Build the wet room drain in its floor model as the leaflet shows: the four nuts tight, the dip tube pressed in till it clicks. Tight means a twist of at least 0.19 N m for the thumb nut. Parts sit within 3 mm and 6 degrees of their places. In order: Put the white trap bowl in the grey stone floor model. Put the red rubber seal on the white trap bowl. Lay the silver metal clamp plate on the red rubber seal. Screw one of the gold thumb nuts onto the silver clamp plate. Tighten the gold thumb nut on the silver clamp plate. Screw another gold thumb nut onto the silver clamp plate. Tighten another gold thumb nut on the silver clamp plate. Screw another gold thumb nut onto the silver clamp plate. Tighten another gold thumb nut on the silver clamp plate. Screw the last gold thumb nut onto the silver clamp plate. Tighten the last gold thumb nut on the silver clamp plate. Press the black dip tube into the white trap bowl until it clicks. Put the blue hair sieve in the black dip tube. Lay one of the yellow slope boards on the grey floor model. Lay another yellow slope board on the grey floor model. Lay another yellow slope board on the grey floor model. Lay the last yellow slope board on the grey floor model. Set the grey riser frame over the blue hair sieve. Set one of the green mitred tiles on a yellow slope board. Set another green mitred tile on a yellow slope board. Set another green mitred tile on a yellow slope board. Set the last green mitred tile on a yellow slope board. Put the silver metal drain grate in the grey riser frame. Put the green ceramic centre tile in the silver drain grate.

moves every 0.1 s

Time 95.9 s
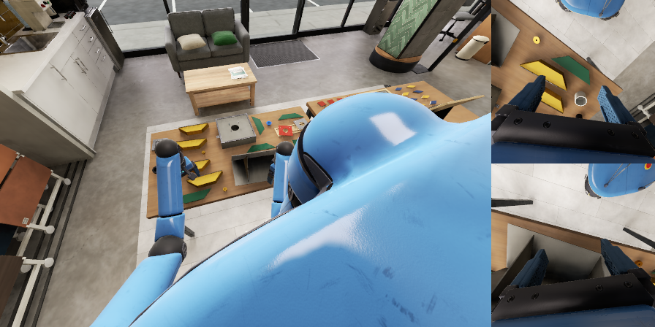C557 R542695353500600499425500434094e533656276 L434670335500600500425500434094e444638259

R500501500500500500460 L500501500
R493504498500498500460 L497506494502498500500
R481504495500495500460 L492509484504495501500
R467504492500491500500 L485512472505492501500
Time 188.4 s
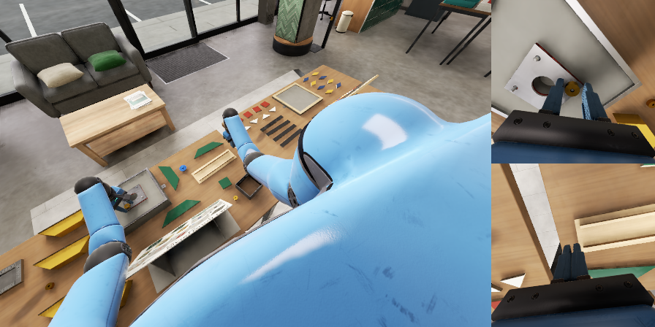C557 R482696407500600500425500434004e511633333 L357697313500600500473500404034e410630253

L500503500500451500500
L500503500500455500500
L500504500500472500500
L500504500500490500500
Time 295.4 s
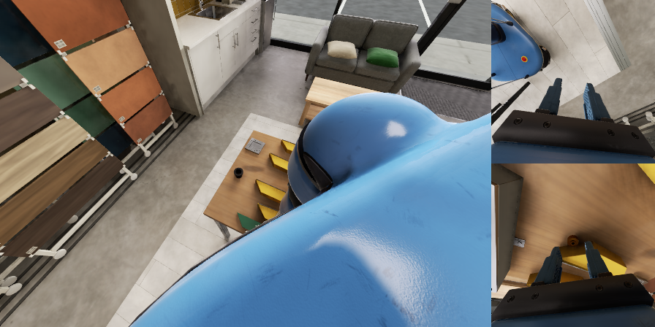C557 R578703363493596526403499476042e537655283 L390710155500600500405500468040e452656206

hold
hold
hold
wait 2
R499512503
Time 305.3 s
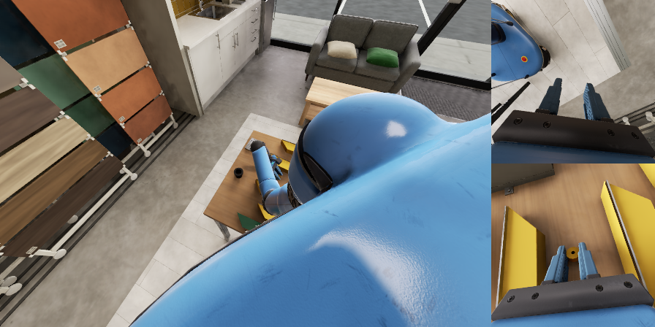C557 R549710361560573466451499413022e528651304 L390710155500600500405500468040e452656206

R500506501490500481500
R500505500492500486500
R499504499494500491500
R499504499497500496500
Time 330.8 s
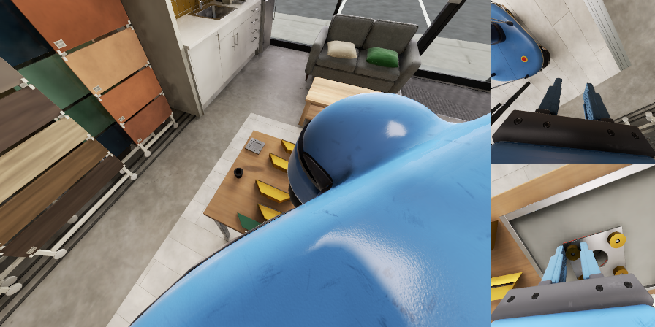C557 R634697367500600500584500446034e574637314 L390710155500600500405500468040e452656206

R500504500500500500500
hold
R500504500500496500500
R500504500500477500500
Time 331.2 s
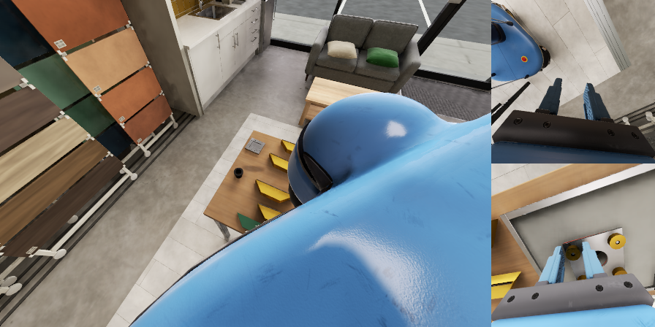C557 R634697367500600500588500452034e574637314 L390710155500600500405500468040e452656206

R500504500500457500500
R500504500500449500500
R500503500500447500500
R499503499500446500500
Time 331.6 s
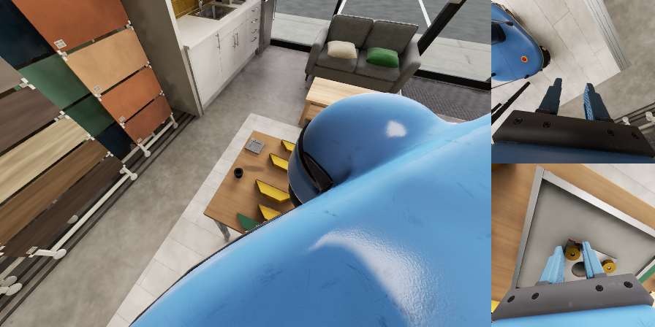C557 R634697367500600501596500527034e574637314 L390710155500600500405500468040e452656206

R499504499500446500500
R500504500500447500500
R501503500500447500500
R501503500500447500500
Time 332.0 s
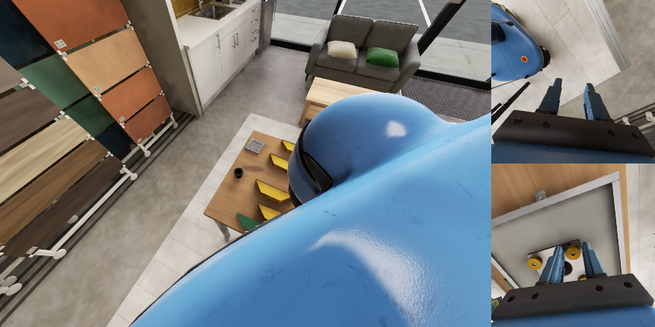C557 R634697367500600501545500589034e574637314 L390710155500600500405500468040e452656206

R500504500500447500500
R500504500500446500500
R499504500500447500500
R500503500500447500500
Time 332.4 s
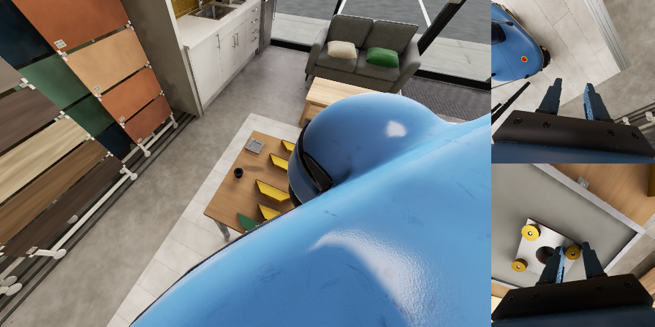C557 R634697367500600501466499594034e574637314 L390710155500600500405500468040e452656206

R500504500500447499500
R500504500500447499500
R500504500499446500500
R500503500499446500500
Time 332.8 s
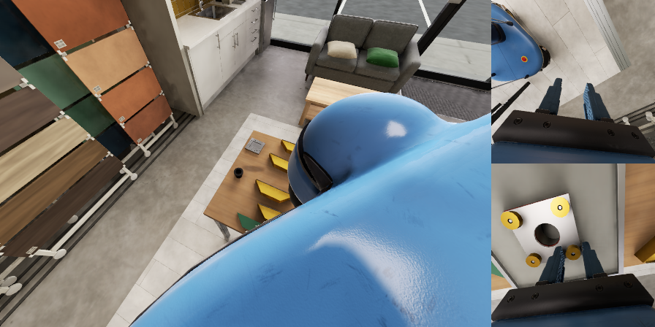C557 R634697367500600500408500538034e574637314 L390710155500600500405500468040e452656206

R500503500500447500500
R500504499500447500500
R500504500500447500500
R500504500500447500500
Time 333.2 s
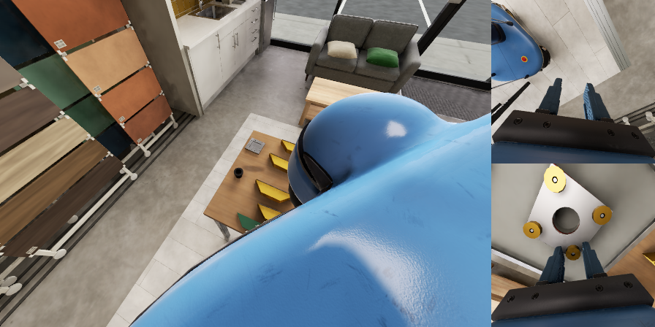C557 R634697367500600500409500459034e574637314 L390710155500600500405500468040e452656206

R500504500500446500500
R500504500500446500500
R500504500500447499500
R500503500500447499500
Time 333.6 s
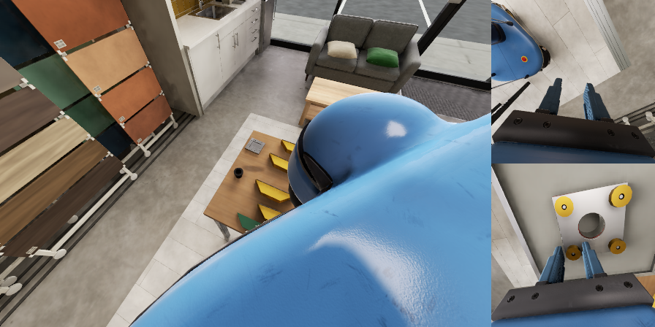C557 R634697367501600500469500405034e574637314 L390710155500600500405500468040e452656206

R500503500500447500500
R500503500500447500500
R500504500500450500500
R500504500500469500500
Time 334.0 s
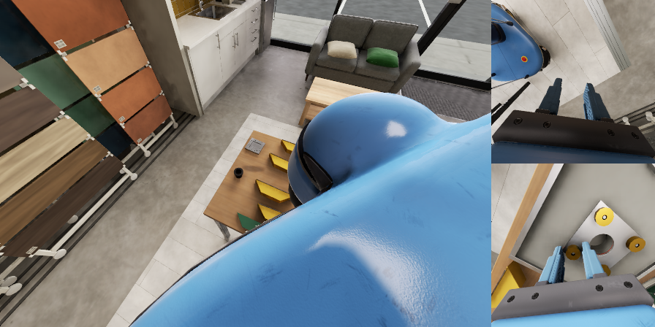C557 R634697367500600500542500409034e574637314 L390710155500600500405500468040e452656206

hold
R500504500500499500500
R500504500500500500466
hold
hold
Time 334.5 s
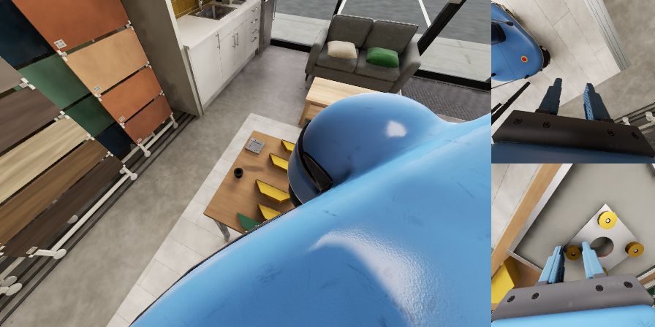C557 R634697367500600500545500411034e574637314 L390710155500600500405500468040e452656206

hold
hold
hold
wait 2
R500504500500523500500
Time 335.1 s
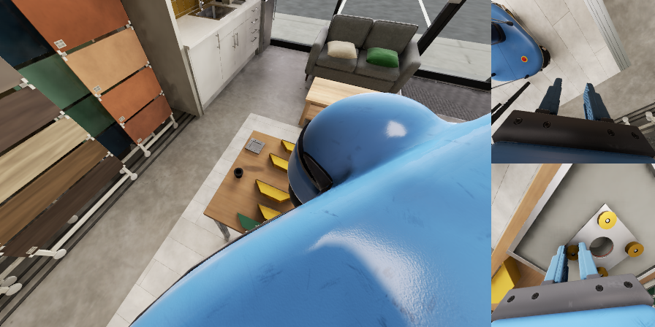C557 R634697367501600500545500411022e574637314 L390710155500600500405500468040e452656206

R500504500500546500500
R500504500500553500500
R500504500500553500500
R500504500500553500500
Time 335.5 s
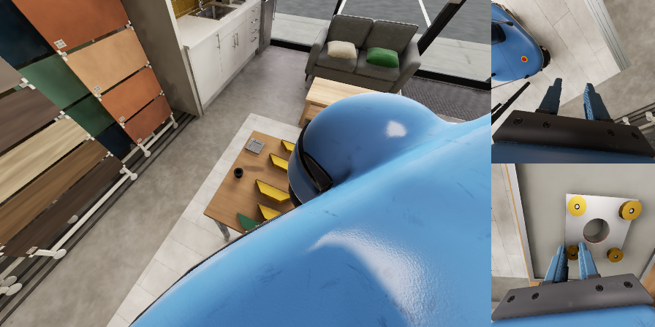C557 R634697367501600500472500404022e574637314 L390710155500600500405500468040e452656206

R500504500500553500500
R500504500500554500500
R500504501500554500500
R500504501500553500500
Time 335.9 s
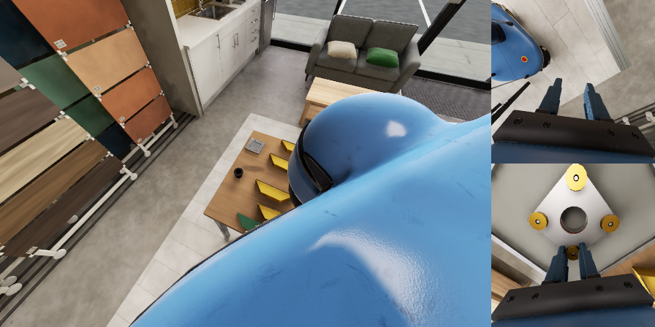C557 R634697367500600499410500456022e574637314 L390710155500600500405500468040e452656206

R500504501501553500500
R500504501501554500500
R500504501500554500500
R500504501500553500500
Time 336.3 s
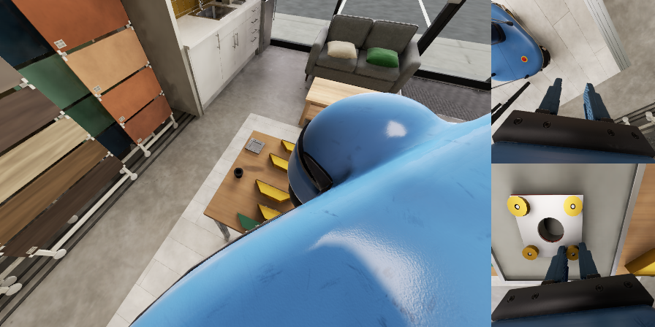C557 R634697367500600500407500535022e574637314 L390710155500600500405500468040e452656206

R500504501501553500500
R501504501501553500500
R501504501500553500500
R501504501500554500500
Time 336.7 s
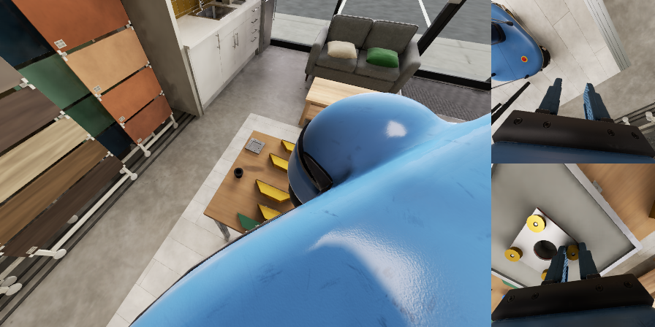C557 R634697367500600500462500592022e574637314 L391710155500600500405500468040e452656206

R501504501501554500500
R501504500500553500500
R501504500500554500500
R501504500500554499500
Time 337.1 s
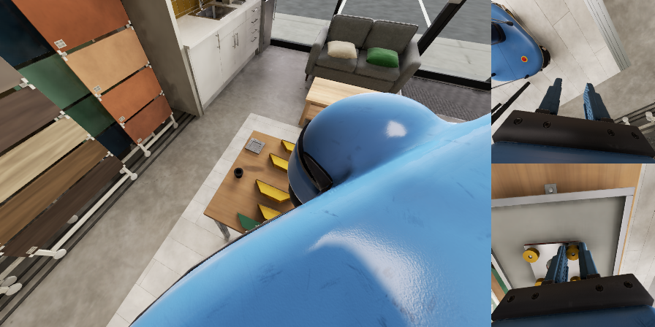C557 R634697367500600500542500591022e574637314 L390710155500600500405500468040e452656206

R501504500500553499500
R500504500500553500500
R500504500500553500500
R500504500500554500500
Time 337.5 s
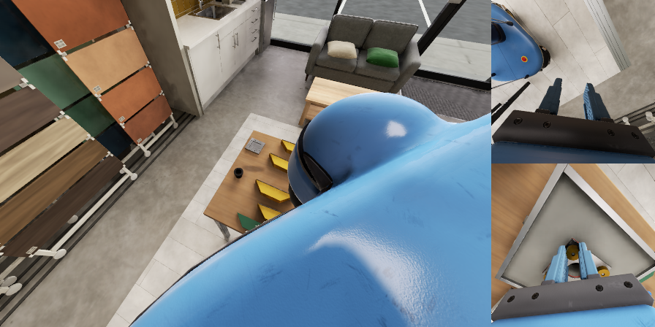C557 R634697367500600500595500531022e574636314 L390710155500600500405500468040e452656206

R500504500500554499500
R500504500500553499500
R500504500500550500515
R500504500500530500512
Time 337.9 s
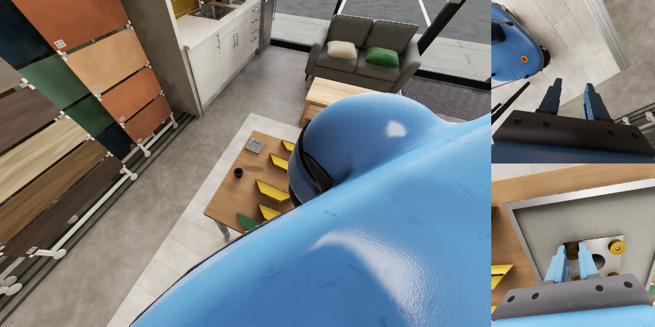C557 R634697367500600500588500453022e574636314 L390710155500600500405500468040e452656206

R500504500500510499500
hold
hold
R500504500500500500500
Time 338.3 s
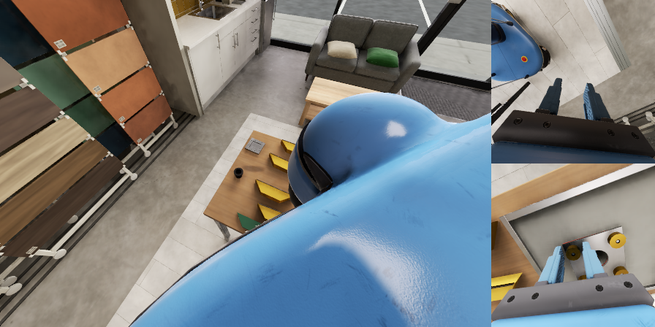C557 R634697367501600500584499445034e574637314 L390710155500600500405500468040e452656206

R500504500500497500500
R500504499500479500500
R500503499500460500500
R500503500500452500500
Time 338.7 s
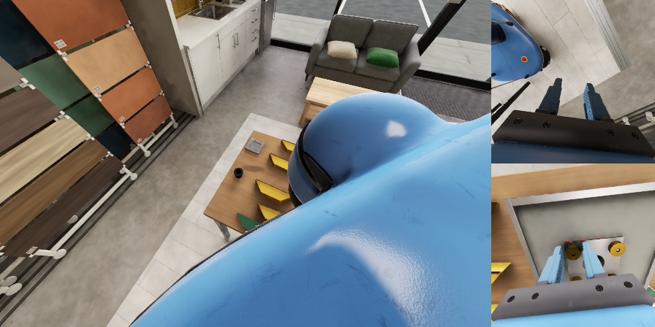C557 R634697367501600500597499474034e574637314 L390710155500600500405500468040e452656206

R500504500500450500500
R501504500500450500500
R501504500500451500500
R500503500500451500500
